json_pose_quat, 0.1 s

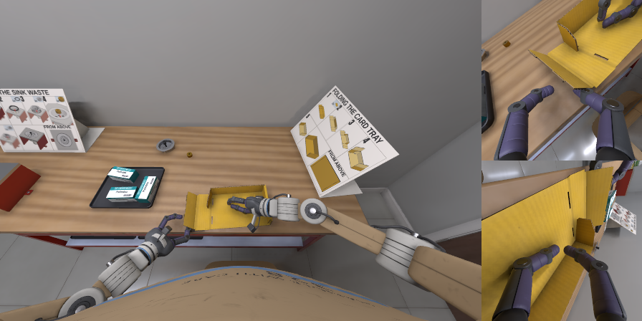R 356 35 26, 30 77 -56, 19 53 83, 6, tips 0 -12 146, 0 11 146. L 292 214 24, 75 -33 -58, -56 -78 -28, 30, tips 0 26 145, 0 -20 146. Base. Head 0 52. Camera 86 1 649, 62 0 -78, 0 -100 0
{"right": {"position": [0.356, 0.035, 0.026], "rotation": [0.090, 0.160, 0.869, 0.460], "gripper": 0.006, "thumb": [0.000, -0.012, 0.146], "index": [0.000, 0.011, 0.146]}, "left": {"position": [0.292, 0.214, 0.024], "rotation": [0.014, 0.824, -0.333, 0.458], "gripper": 0.030, "thumb": [0.000, 0.026, 0.145], "index": [0.000, -0.020, 0.146]}, "base": [0.000, 0.000, 0.000], "head": [-0.001, 0.901]}

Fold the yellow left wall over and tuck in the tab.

{"right": {"position": [0.355, 0.034, 0.015], "rotation": [0.089, 0.158, 0.861, 0.476], "gripper": 0.013, "thumb": [0.000, -0.019, 0.147]}, "left": {"position": [0.293, 0.205, 0.035], "rotation": [0.019, 0.831, -0.319, 0.455], "gripper": 0.032, "thumb": [0.000, 0.026, 0.146], "index": [0.000, -0.025, 0.147]}}
